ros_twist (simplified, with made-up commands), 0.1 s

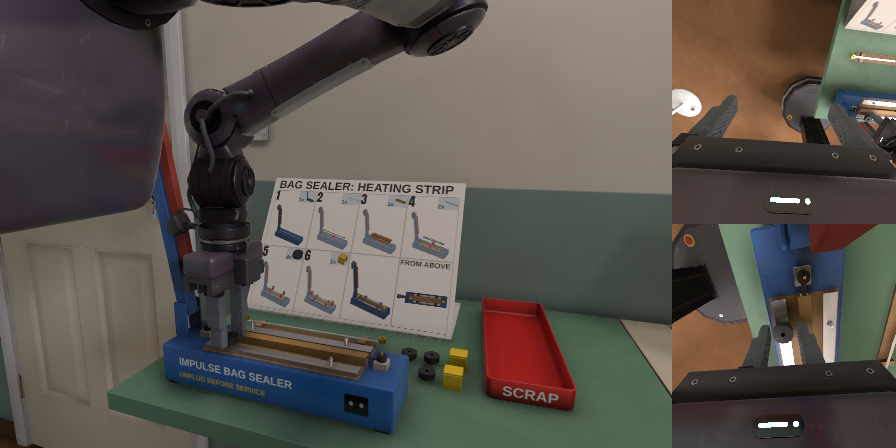R 336 -24 87, -1 0 -100, 100 -7 -1, 32. L 494 289 347, 0 0 -100, 0 -100 0, 110. Base. Camera -130 -349 341, 92 33 -18, 34 -94 0

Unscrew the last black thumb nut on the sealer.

right_twist: {linear: {x: 0.000, y: -0.003, z: 0.005}, angular: {x: -0.01, y: 0.00, z: -1.98}}
right_gripper: {position: 0.032}
left_twist: {linear: {x: 0.000, y: 0.000, z: 0.000}, angular: {x: 0.00, y: 0.00, z: 0.00}}
left_gripper: {position: 0.110}
cmd_vel: {linear: {x: 0.000, y: 0.000}, angular: {z: 0.00}}
